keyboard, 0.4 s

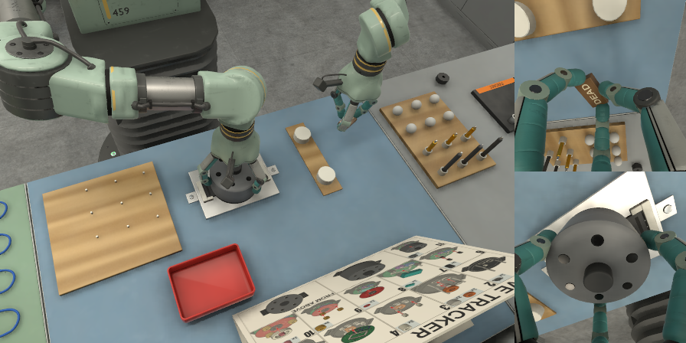R 6 670 394, 0 100 0, -79 0 61, 98, tips 0 -59 147, 49 27 147, -48 27 146. L 255 640 538, 0 100 0, -70 1 72, 26, tips 0 7 146, 27 -12 148, -26 -11 148. Base. Camera 721, 7 86 51, 100 -8 0

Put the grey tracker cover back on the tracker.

R> f1 z7 thumb 0 -19 0 index 22 13 3 middle -22 12 3 L> x15
